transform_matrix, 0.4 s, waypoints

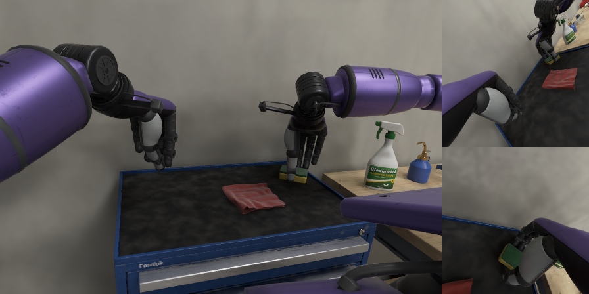R 858 -2 34, 0 0 -100, 84 -55 0, 90, tips 26 24 218, 37 140 220, 7 140 219, -22 141 213, -48 145 191. L 753 470 136, 21 -15 -97, -80 54 -26, 0, tips 25 -73 217, 37 -92 220, 7 -91 219, -22 -92 213, -48 -95 191. Camera 12 541 431, 90 -29 -32, -29 -96 5
right matrix: 0.549 0.836 -0.001 0.858 0.836 -0.549 -0.002 -0.002 -0.002 0.000 -1.000 0.034; gripper: 0.090; thumb: 0.026 0.024 0.218; index: 0.037 0.140 0.220; middle: 0.007 0.140 0.219; ring: -0.022 0.141 0.213; little: -0.048 0.145 0.191
left matrix: -0.562 -0.799 0.213 0.753 -0.827 0.543 -0.145 0.470 0.000 -0.258 -0.966 0.136; gripper: 0.000; thumb: 0.025 -0.073 0.217; index: 0.037 -0.092 0.220; middle: 0.007 -0.091 0.219; ring: -0.022 -0.092 0.213; little: -0.048 -0.095 0.191

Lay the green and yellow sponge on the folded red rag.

right matrix: 0.549 0.836 -0.001 0.858 0.836 -0.549 -0.002 -0.002 -0.002 0.000 -1.000 0.033; gripper: 0.058; thumb: 0.026 0.039 0.218; index: 0.037 0.123 0.220; middle: 0.007 0.124 0.219; ring: -0.022 0.125 0.213; little: -0.048 0.127 0.191
left matrix: -0.562 -0.799 0.213 0.753 -0.827 0.543 -0.146 0.470 0.001 -0.258 -0.966 0.136; thumb: 0.027 -0.074 0.216; index: 0.038 -0.090 0.219; middle: 0.007 -0.090 0.219
